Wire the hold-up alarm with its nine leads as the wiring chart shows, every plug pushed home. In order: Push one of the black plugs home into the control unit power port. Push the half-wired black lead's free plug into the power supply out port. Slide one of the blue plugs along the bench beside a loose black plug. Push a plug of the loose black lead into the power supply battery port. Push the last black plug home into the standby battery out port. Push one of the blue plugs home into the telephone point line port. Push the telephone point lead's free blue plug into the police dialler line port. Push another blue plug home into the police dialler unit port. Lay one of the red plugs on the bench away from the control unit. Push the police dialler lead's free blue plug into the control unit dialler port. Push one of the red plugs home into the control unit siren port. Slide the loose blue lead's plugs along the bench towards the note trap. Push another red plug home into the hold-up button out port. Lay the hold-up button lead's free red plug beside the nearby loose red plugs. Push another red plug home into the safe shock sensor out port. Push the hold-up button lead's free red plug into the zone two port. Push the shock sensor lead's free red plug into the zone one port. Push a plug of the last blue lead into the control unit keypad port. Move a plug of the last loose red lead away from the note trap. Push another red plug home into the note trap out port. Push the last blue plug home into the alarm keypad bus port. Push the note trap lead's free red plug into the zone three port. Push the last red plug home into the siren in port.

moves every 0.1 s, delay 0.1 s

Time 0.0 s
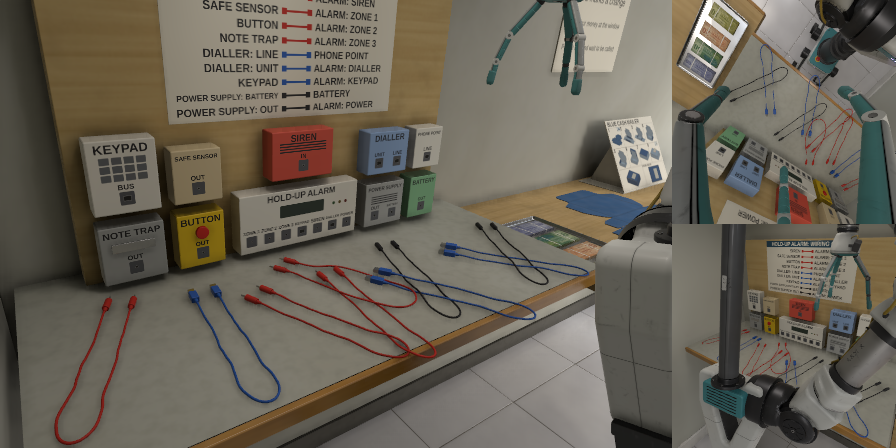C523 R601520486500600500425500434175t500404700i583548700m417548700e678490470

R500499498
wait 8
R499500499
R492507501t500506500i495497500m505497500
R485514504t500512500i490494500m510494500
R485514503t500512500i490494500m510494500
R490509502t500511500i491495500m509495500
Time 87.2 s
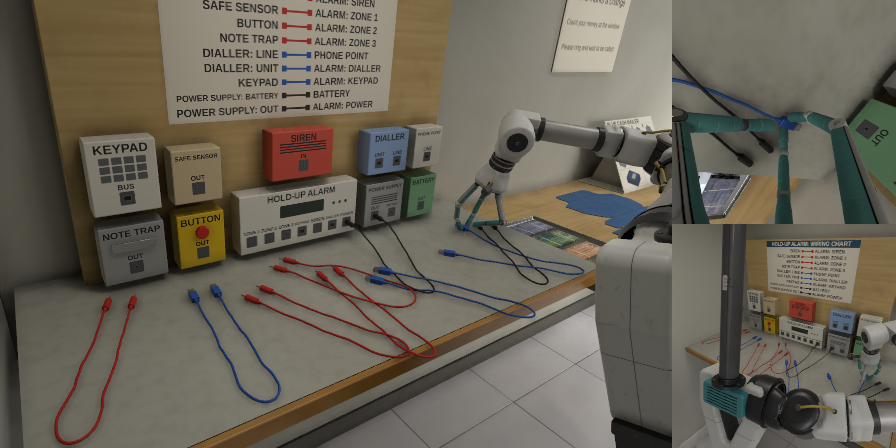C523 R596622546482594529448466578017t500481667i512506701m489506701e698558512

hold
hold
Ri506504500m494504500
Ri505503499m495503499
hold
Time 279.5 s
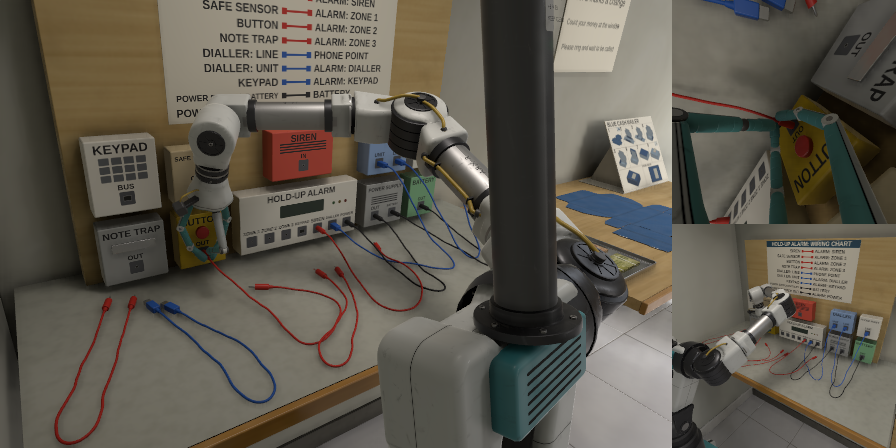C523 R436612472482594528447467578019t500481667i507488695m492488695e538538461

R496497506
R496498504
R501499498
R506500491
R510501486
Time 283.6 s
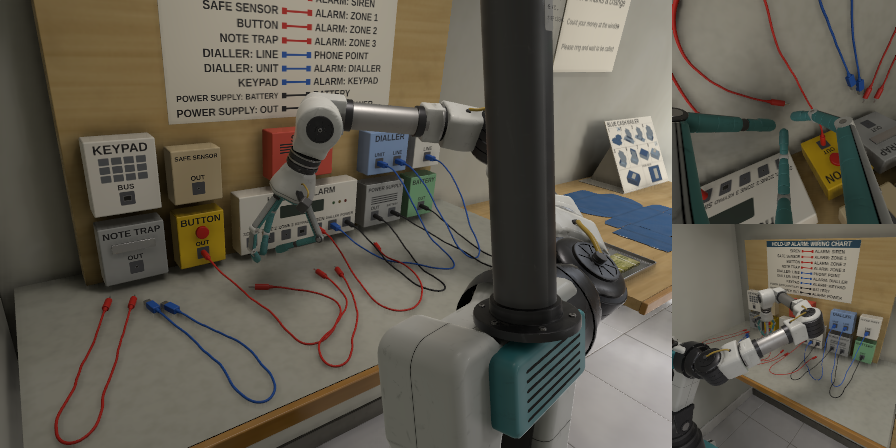C523 R470606460466594507408465517024t500481667i516509699m485509699e583544471

hold
hold
hold
R500513496501501500500
R499526494501502500500
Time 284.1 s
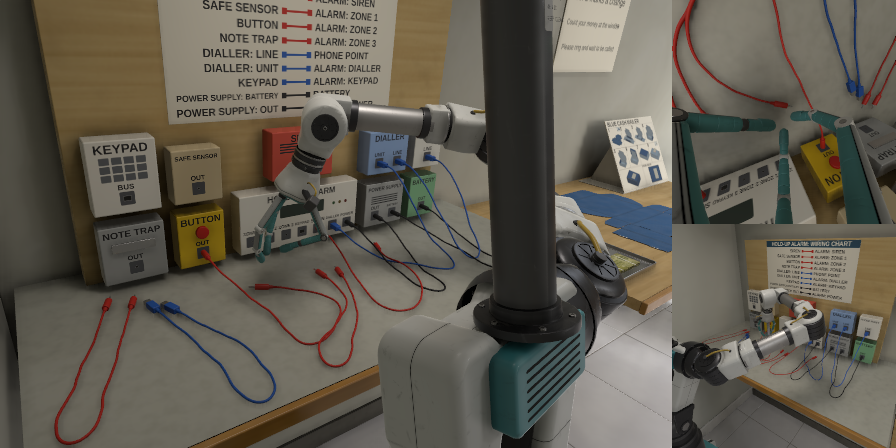C523 R471606460466594505407466515024t500481667i516509699m485509699e583544471

R499538494500503500500
R498539496500503500500
R499534497
R499525498
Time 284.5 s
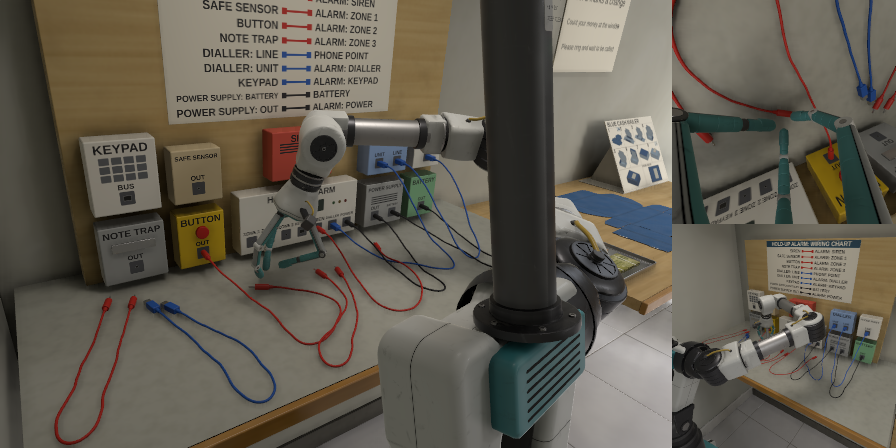C523 R471618459466594507408466517024t500481667i516509699m485509699e582549472

R499514499
R500506499e500501500
hold
hold
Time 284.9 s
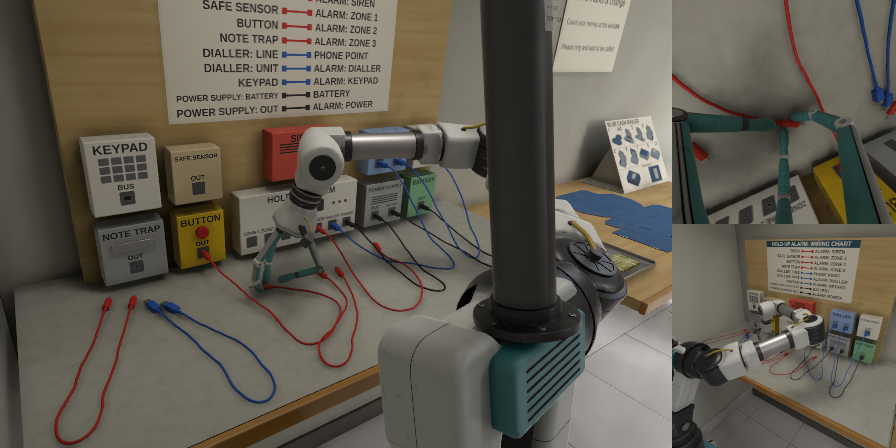C523 R470623459466594507408466518024t500481667i516509699m485509699e582550473

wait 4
R499498499
hold
hold
R500499498
hold
hold
hold
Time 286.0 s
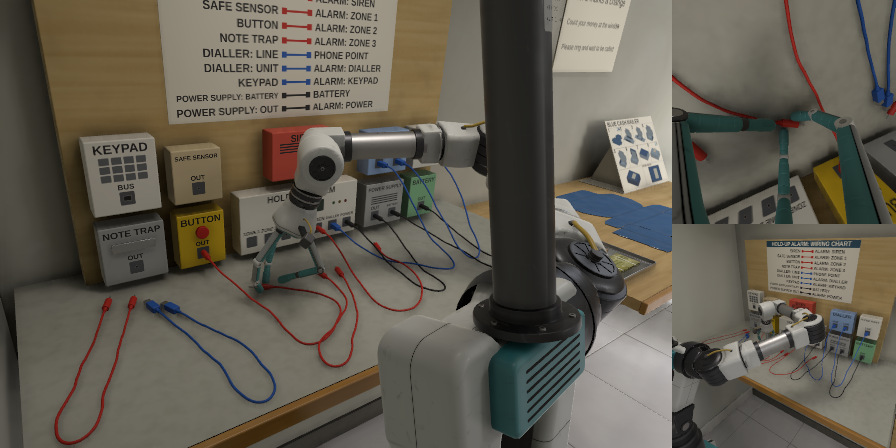C523 R470623459466594507408466518024t500481667i516509699m485509699e582550473

Ri495497501m506497501
hold
Ri494496500m506496500
Ri493496499m507495499
Ri492495498m508494498
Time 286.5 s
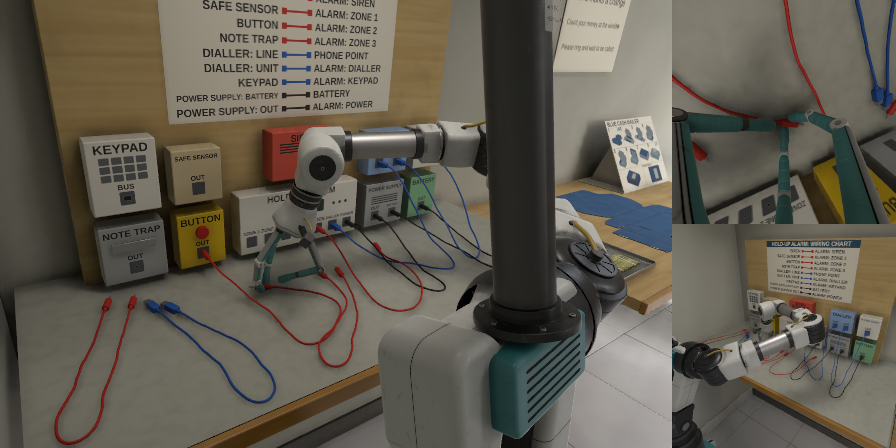C523 R470623459466594507408465518017t500481667i512506701m489506701e582549472

Ri491495498m509494497
Ri489495497m511494496
Ri488496496m512495496
Ri487497496m513497496
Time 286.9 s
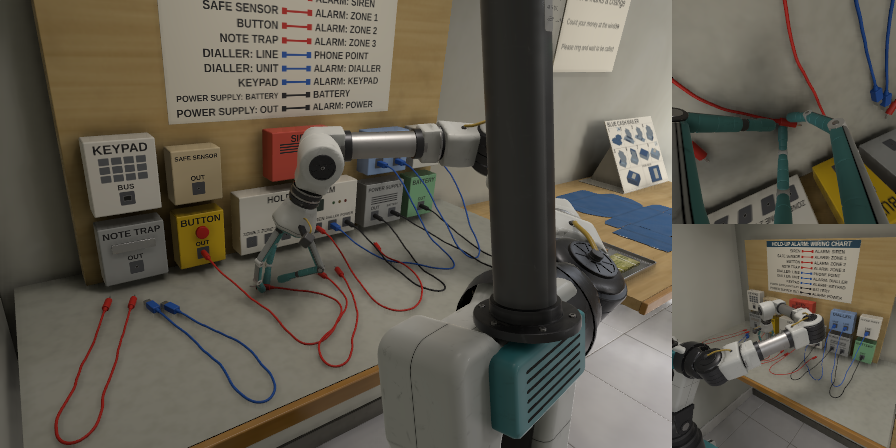C523 R470622459466594507408465518015t500481667i511505701m490503700e582549472

Ri486498496m514499496
Ri486499496m514500496
Ri485500496
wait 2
R503489503500502500500
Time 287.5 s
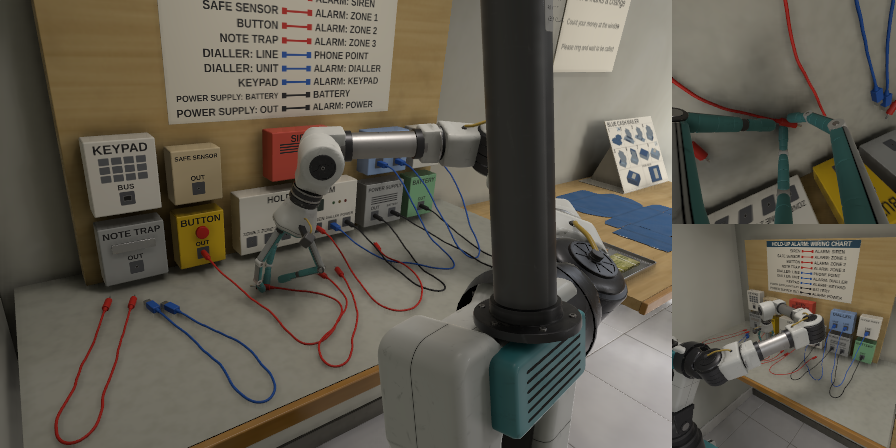C523 R470622459466594507408465518015t500481667i510506701m490505700e582549472

R507477509500504500500
R514465516500510500500
R522461521500515500500
R528469527500519499500
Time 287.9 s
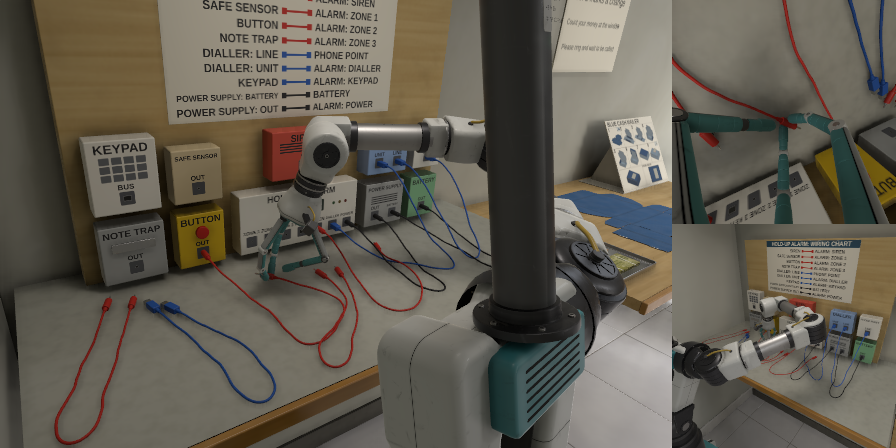C523 R474614463467594510410465525016t500481667i510508701m490505700e586547471

R532480533500521499500e531496495
R535491537500522499500
R536496539500522500500
R537498539501522500500
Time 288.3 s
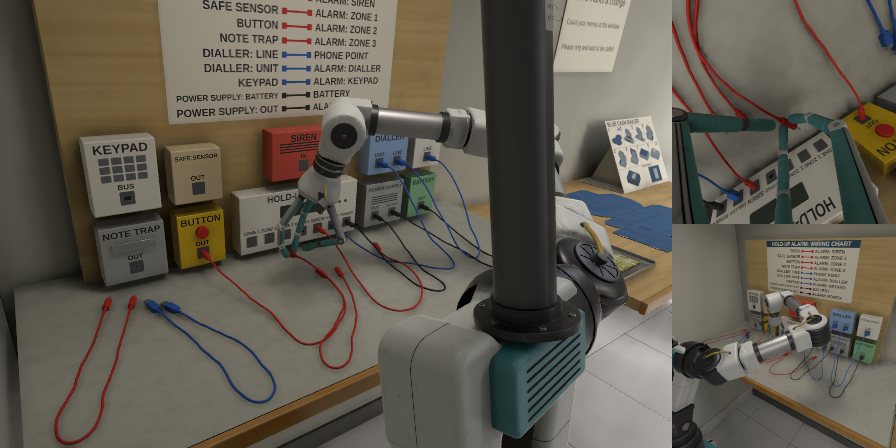C523 R485610475470594517418466546016t500481667i510508701m490504700e596546470

R536501539501522500500
R532509535501522500500
R525519528500522500500e516509497
R515527517500518499500e507507501
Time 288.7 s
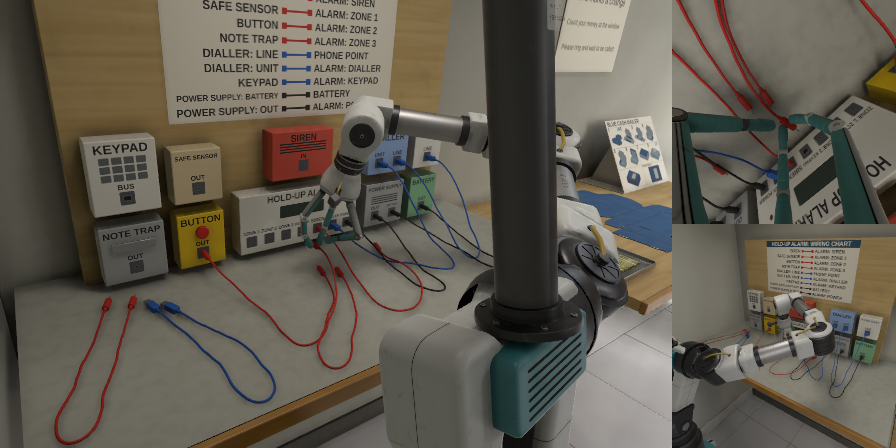C523 R497612487475594524432465564015t500481667i509509701m490504700e604550468

R507529507500514499500e500505502
R502525501
R500520499
R500511498
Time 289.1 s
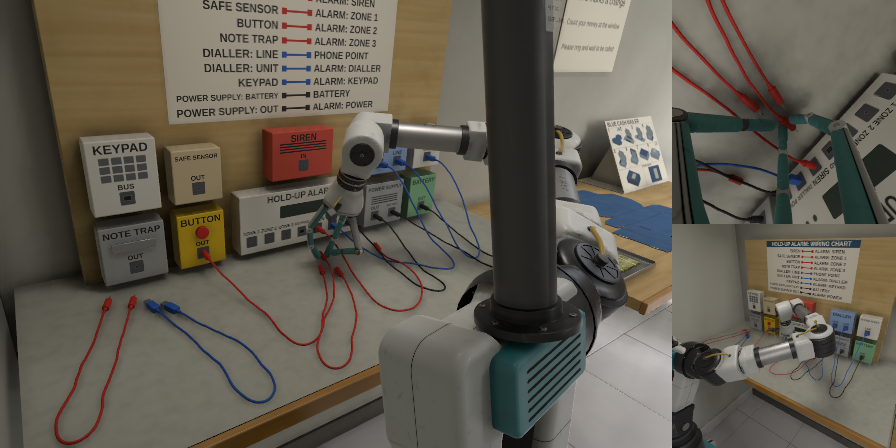C523 R499621490479594526440466572015t500481667i509509701m491503700e604551469

hold
R500501498
hold
hold
Ri507504500m495503499
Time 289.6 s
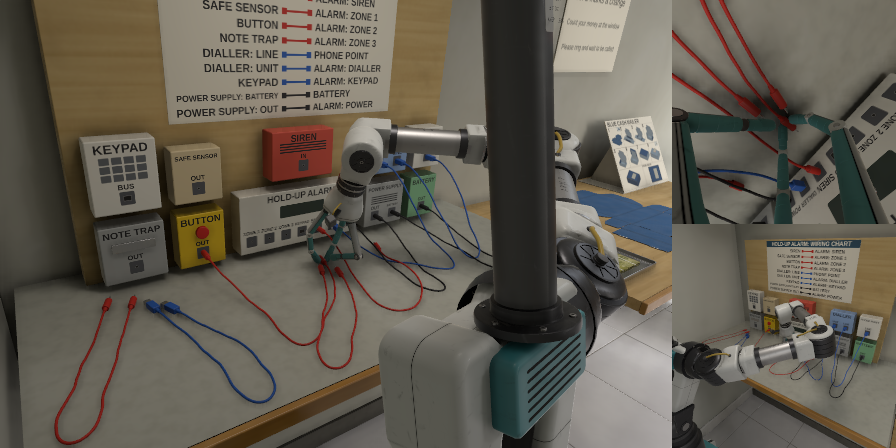C523 R499622489479594526440466572016t500481667i509510701m491503700e604551469

Ri506503500
Ri506503499m495502499
Rm493504500
Ri502499499m496504501
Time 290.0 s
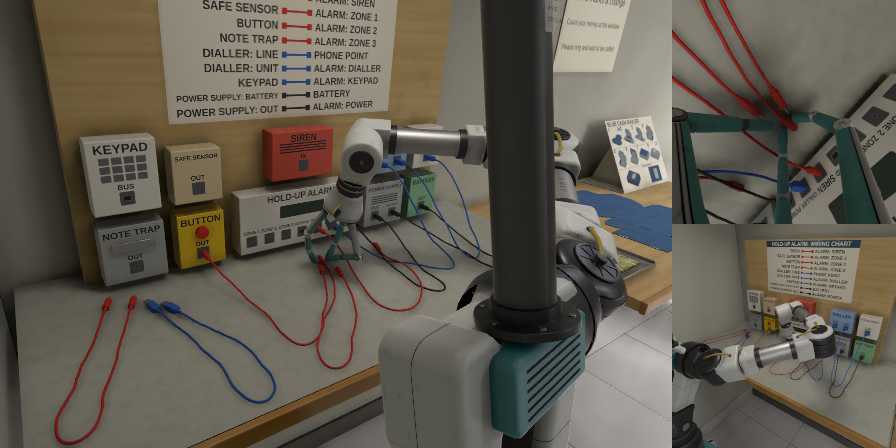C523 R499623489479594526440466572024t500481667i516513700m485506699e604551469

Ri501498500
Ri501497499
hold
hold
R501490498500504500500
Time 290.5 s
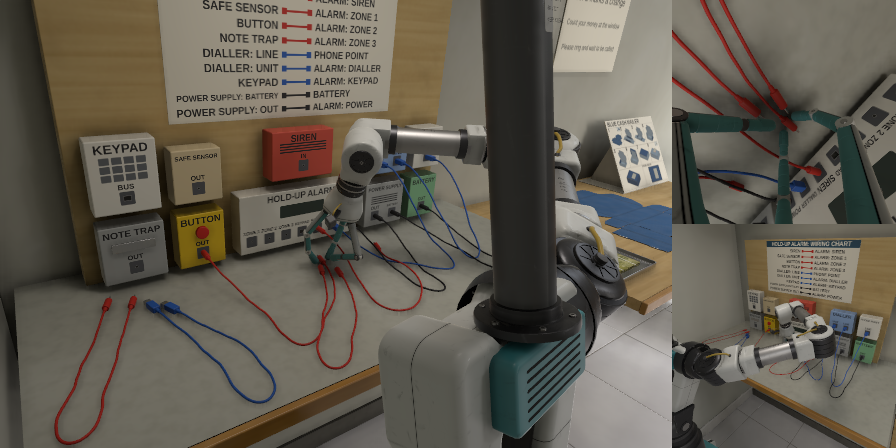C523 R499623489479594526440466572026t500481667i517510699m482510700e604551469

R501481496500507500500
R501469493501513500500
R501463490501517500500
R500462485501520500500
